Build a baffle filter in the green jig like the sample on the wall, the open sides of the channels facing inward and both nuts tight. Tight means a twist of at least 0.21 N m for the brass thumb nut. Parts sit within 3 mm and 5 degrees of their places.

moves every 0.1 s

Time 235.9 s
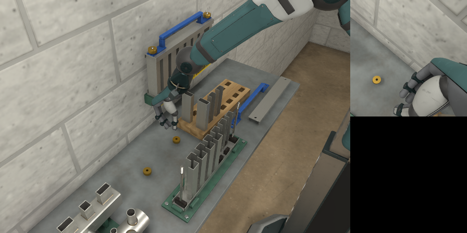C542 R499661421519594473420531552012t515523625i521550623m505550622e581547403

hold
hold
B497500500
B489500500
B477500500
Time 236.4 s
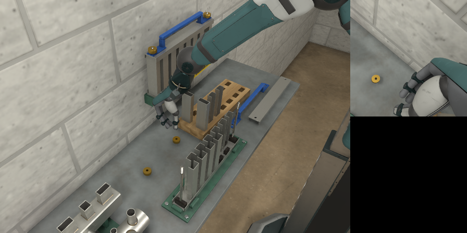C542 R500661423519594473420531552012t515523625i521550623m505550622e582547405

B465500500
B454500500
B445500501
B438500501
B434500501
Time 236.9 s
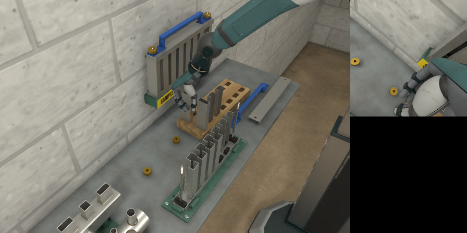C542 R516661445519594473420531552012t515523625i521550623m505550622e596547424

B432500501
B433500501
B436500500
B442500500
B450500500
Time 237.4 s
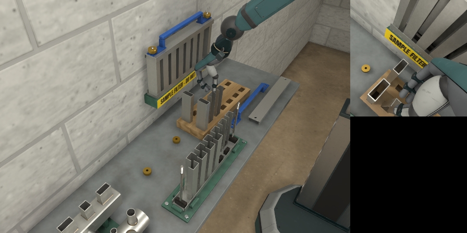C542 R536660471519594473420531552012t515523625i521550623m505550622e616547452

B459500501
B471500501
B484500500
hold
hold
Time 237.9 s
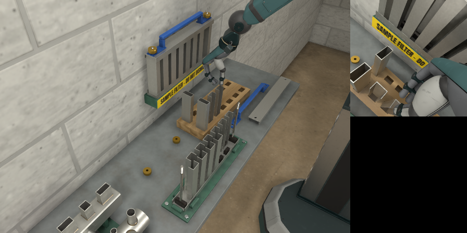C542 R542661479519594473420531552012t515523625i521550623m505550622e623547462

hold
hold
hold
hold
hold
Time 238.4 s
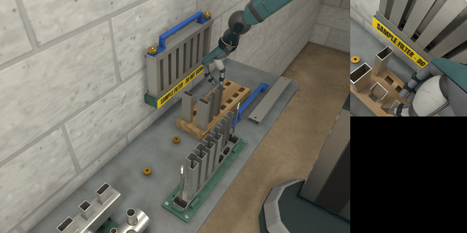C542 R542661479519594473420531552012t515523625i521550623m505550622e623547462

R501505502500499500500
R503510504501498499500
R502515503
R501517502
R500518501
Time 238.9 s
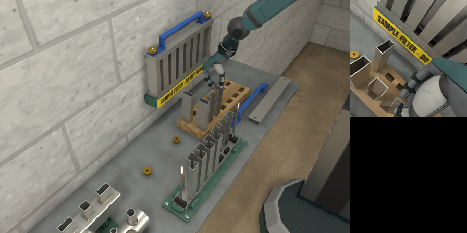C542 R542667481520594474420531551012t515523625i521550623m505550622e621550463

R500516500
R500510500
hold
hold
hold
Rt498506501i500496498m500493496
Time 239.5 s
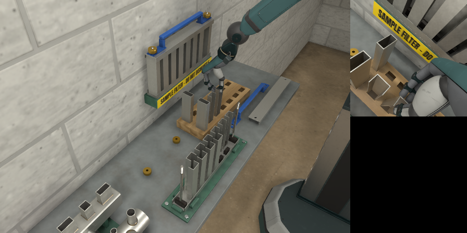C542 R542671481520594474419531551011t515524625i521550623m505550622e620553464

Rm500493496
Rt499508500i499497498m500494496
Rt501511499i499498498m500497497
Rt502512498i500498498
Rt502513498i500497498m501498498
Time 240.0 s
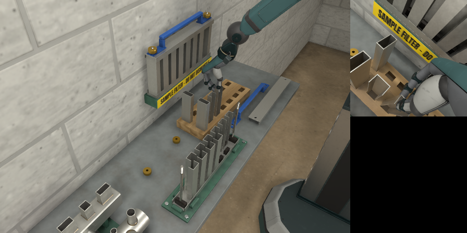C542 R542671481520595474419531551000t514533626i521546620m504544618e620553464

Rt502515496m501498497
Rt501517495
Rt500518494m500496497
Rt500519494
Rt500519493
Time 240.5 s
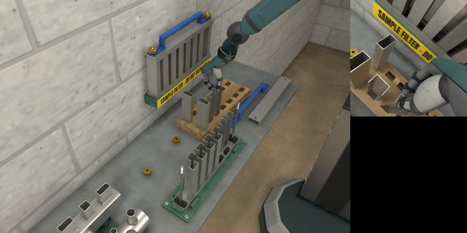C542 R542670481520595474419531551000t515536625i521547621m505547618e620553464

hold
R500499499
R500491499
R500482499
R502475499501497499500
R505473498502492497500
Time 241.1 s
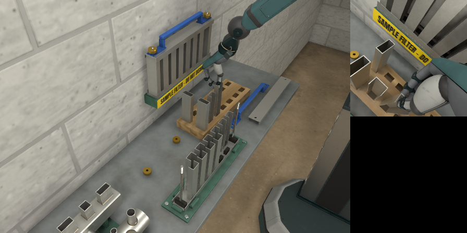C542 R543664481521595475419531549000t515536625i521548621m506547618e622549463

R509475497504482494500
R513479496506472491500
R516481495507465490500
R519481494507461489500
R521481493506459488500
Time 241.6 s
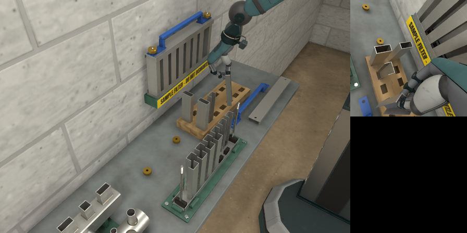C542 R551653480540591501409540509000t515536625i521548621m506548619e626543460

R522481493505458489500
R522481493504458489500
R522481493502458489500
R523481494501458490500
R524482494500458490500
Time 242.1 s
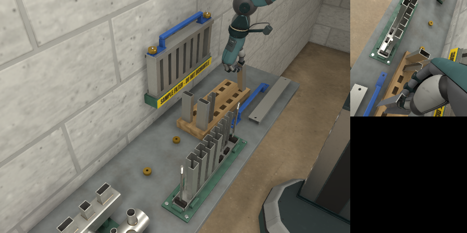C542 R562643478540582540435556450000t515536625i521548621m506548619e631537457

R524481494499458490500
R524480495498459490500
R525480495496459491500
R526480495495458491500
R526480496494458491500
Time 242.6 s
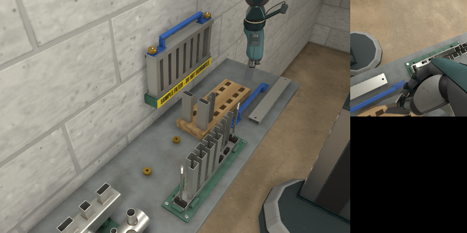C542 R574633476514580558497559420000t515536625i521548621m506548619e640530453

R525479497492459491500
R525479497491460491500
R526479497490460492500
R525479497488461493500
R524480497488464493500
